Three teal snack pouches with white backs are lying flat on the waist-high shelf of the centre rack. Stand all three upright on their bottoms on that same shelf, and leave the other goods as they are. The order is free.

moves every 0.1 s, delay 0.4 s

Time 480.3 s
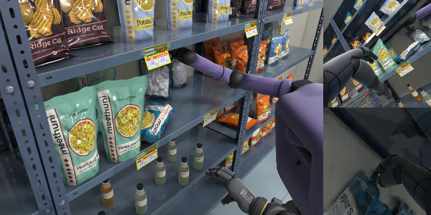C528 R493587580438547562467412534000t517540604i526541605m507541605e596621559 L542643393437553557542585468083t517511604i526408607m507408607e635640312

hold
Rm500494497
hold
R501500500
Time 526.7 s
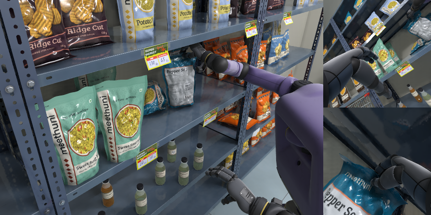C528 R527584552441542569472409532000t517531606i526544608m507544608e606613569 L542643393437553557542585468083t517511604i526408607m507408607e634640311

R502496500501499502500
R502494500503499503500
R503494501504499504500
R503493502505498504500
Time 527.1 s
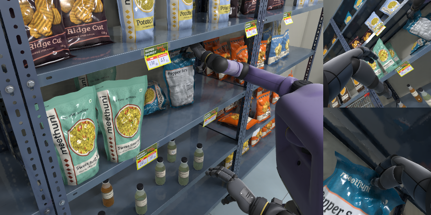C528 R527584552441542569472409532000t518532606i526544608m507544608e606613569 L542643393437553557542585468083t517511604i526408607m507408607e634640311

R503495504504498504500
R504497506502499503500
R505498508502499502500i500478486
R506497510502499502500
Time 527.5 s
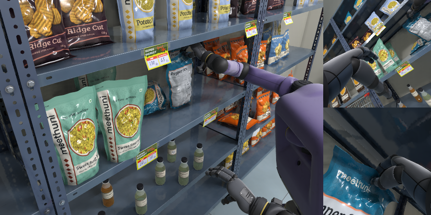C528 R527582552438538569475407528000t518532606i526545608m507545608e607614570 L542643393437553557542585468083t517511604i526408607m507408607e634640311

R507497514502499502500
R508497516
R508498517501499501500e515500510
R508498518501498502500e518499511
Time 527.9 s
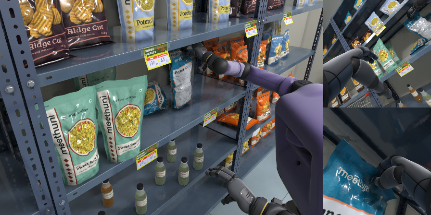C528 R528581554435532570479405523000t519535605i526546609m507546609e610615573 L542643393437553557542585468083t517511604i526408607m507408607e634640311

R508498519
R508499519501499501500
R508499519
R509498519
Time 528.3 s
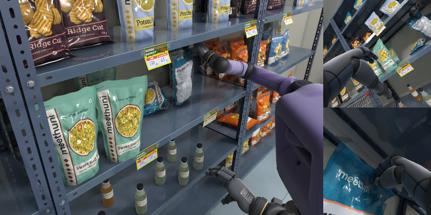C528 R530581561434529569480404521000t518535605i526545608m507545608e616616577 L542643393437553557542585468083t517511604i526408607m507408607e634640311

R508497518500499501500
R507497518
R507498518
R507498517
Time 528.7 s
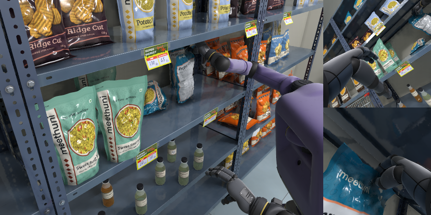C528 R533581570432527569481404519000t516536605i526545608m507545608e624616581 L542643393437553557542585468083t517511604i526408607m507408607e635640312

R507498518t502524488
R507498519501499500500
R507498520
R507497521
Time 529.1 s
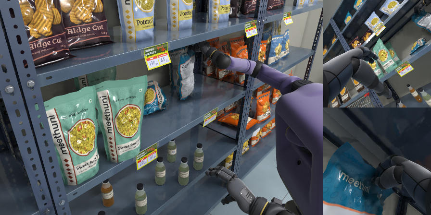C528 R536581578432526568482403519000t518537605i526546609m507546609e631617584 L542643393437553557542585468083t517511604i526408607m507408607e635640312

R506497520
R506498519499499500500
R506498518t502526487
R506498516
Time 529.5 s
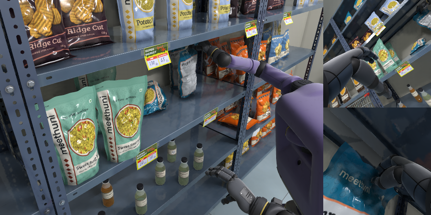C528 R538581586431526568482403518000t519536605i526546609m507546609e638617587 L542643394437553557542585468083t517511604i526408607m507408607e634640312

R506497513
R505497511
R504497508m500485492
R503498504
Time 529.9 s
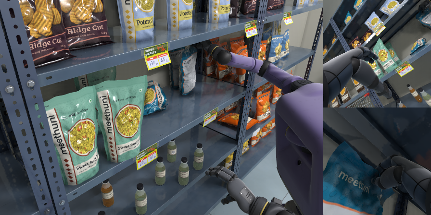C528 R540581595431526567481404519000t517535605i526546609m507546609e643617588 L542643394437553557542585468083t517511604i526408607m507408607e634640312

hold
hold
R501497499
hold
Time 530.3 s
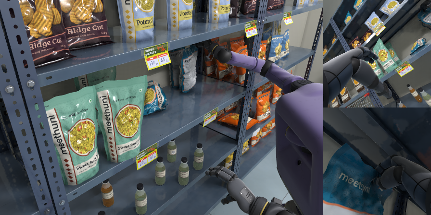C528 R542581600431526567481404519000t514537604i526546609m507546609e646617588 L542643394437553557542585468083t517511604i526408607m507408607e634640312

hold
hold
hold
hold
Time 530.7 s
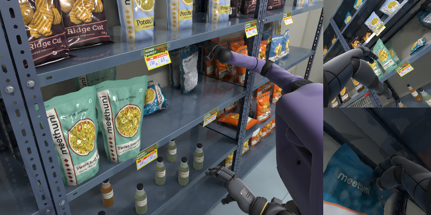C528 R542581601431526567481404519000t514536605i526545608m507545608e647617588 L542643394437553557542585468083t517511604i526408607m507408607e634640312

hold
hold
R502498501
R502499503500501500500i500481488
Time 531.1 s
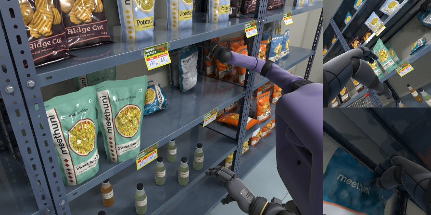C528 R542581601431526567481404519000t513535605i526544608m507544608e647617588 L542643394437553557542585468083t517511604i526408607m507408607e634640312

R502500507499502499500t506528486
R502500509499503498500
R502500509498503498500
R502500508498503498500
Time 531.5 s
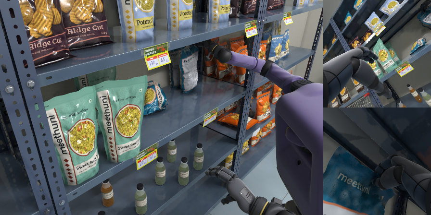C528 R542581601430526567481404519000t514534606i526542607m507542607e647617588 L542643394437553557542585468083t517511604i526408607m507408607e634640312

R502501508498502498500
R502502508498502498500
R502503508497502497500
R501503508497501497500
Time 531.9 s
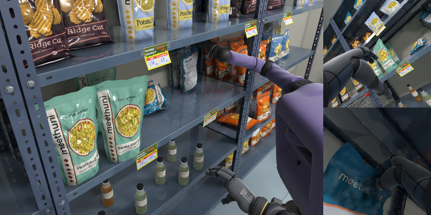C528 R542582605434530569480404522000t513533606i526541607m507542607e647617588 L542643394437553557542585468083t517511604i526408607m507408607e634640312

R501503508497501497500
R501503507497501498500
R501502505498501498500
R501501503
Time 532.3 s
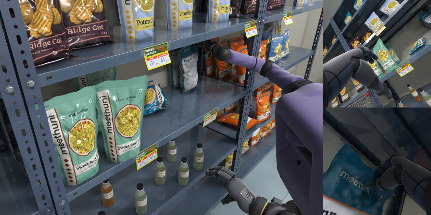C528 R543584609437535569477406526000t513533606i526542607m507542607e646617588 L542643393437553557542585468083t517511604i526408607m507408607e634640312

R501500501
hold
R501499500
hold
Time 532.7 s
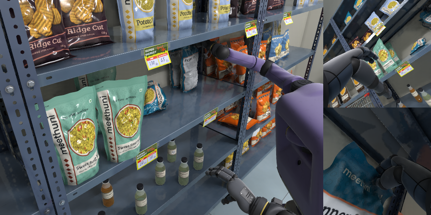C528 R543586612439540569474408530000t513534605i526542607m507542607e646617588 L542643393437553557542585468083t517511604i526408607m507408607e634640312

hold
hold
hold
Rt506529486
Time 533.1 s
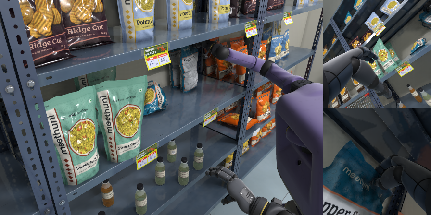C528 R542586613440540569474408530000t513534605i526542607m507542607e646617588 L542643393437553557542585468083t517511604i526408607m507408607e634640312

hold
R501499499499500500500
hold
hold
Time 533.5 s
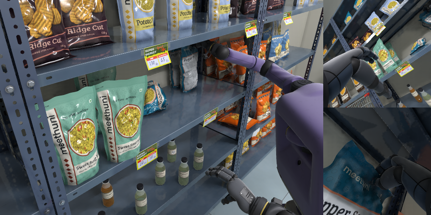C528 R542586613440540569473408530000t514533606i526542607m507542607e646617588 L542643393437553557542585468083t517511604i526408607m507408607e634640312

hold
hold
hold
Ri500480487
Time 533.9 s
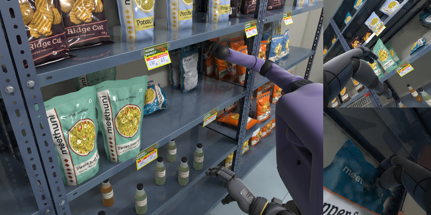C528 R542587613440541568473409531000t514534606i526541606m507541607e646617588 L542643393437553557542585468083t517511604i526408607m507408607e634640312

hold
hold
hold
hold
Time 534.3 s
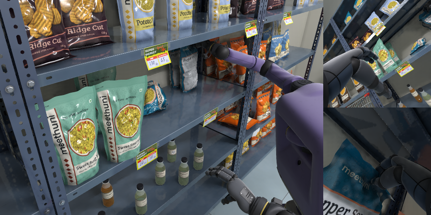C528 R542587612440541568473409531000t516533606i526543608m507543608e646617588 L542643393437553557542585468083t517511604i526408607m507408607e634640312

hold
hold
hold
Rm500485492
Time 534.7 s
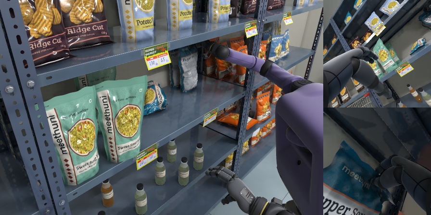C528 R542587613440541568473409531000t518533606i526545608m507545608e646617588 L542643393437553557542585468083t517511604i526408607m507408607e634640312

hold
hold
hold
hold
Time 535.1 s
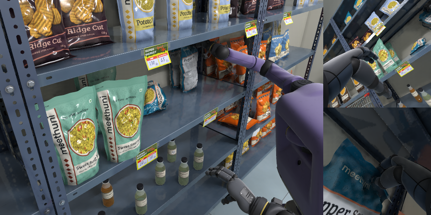C528 R542587613440541568473409531000t518535605i526546609m507546609e646617588 L542643393437553557542585468083t517511604i526408607m507408607e634640312

Rt502526487
Ri500476485
hold
hold
